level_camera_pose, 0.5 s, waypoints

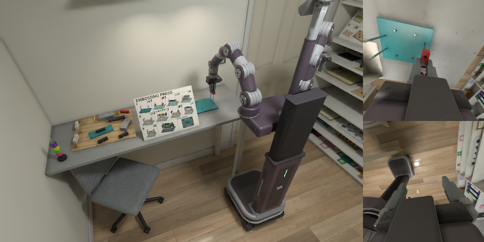R 938 820 1472, 0 100 0, 94 0 33, 94. L 195 955 1490, 0 100 0, 94 0 33, 17. Base. Camera 1094, -3 65 76, 100 5 0
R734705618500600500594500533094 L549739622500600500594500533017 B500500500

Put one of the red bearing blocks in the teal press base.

L549741622501600500594500534000
